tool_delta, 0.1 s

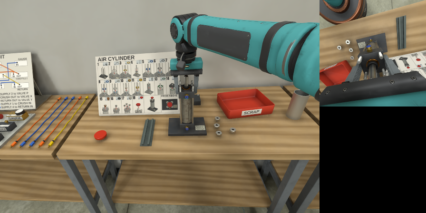R 72 348 620, 0 100 0, -100 0 8, 59. Base. Camera 539, -5 56 83, 100 9 0

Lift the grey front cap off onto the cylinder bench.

R500500492500500500490 B500500500
